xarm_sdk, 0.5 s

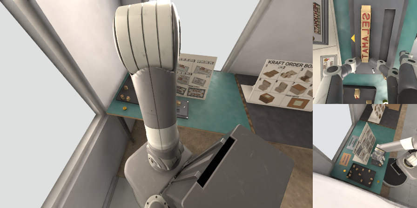R 341 -260 47, -2 -3 -100, -57 82 -1, 24, tips 0 -24 175, 30 104 173, 0 23 178, -30 95 176. Base. Head -42 54. Camera -6 107 678, 43 -40 -81, -68 -74 0
arm.set_servo_cartesian([340.7, -260.1, 47.2, -179.6, -1.9, -145.2])
arm.set_gripper_position(133)
arm.move_thumb(0.0, -24.3, 175.3)
arm.move_index(30.3, 103.8, 172.9)
arm.move_middle(0.0, 22.8, 177.6)
arm.move_ring(-30.3, 95.5, 175.7)
base.move(0.0, 0.0, 0.0)
head.move(-42.5, 54.1)

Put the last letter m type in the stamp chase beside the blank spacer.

arm.set_servo_cartesian([366.9, -238.0, 83.1, -179.3, -1.7, -139.8])
arm.set_gripper_position(152)
arm.move_thumb(0.0, -26.5, 175.1)
arm.move_index(30.3, 116.9, 163.7)
arm.move_middle(0.0, 24.3, 177.5)
arm.move_ring(-30.3, 123.4, 158.2)
base.move(0.1, 0.0, 0.0)
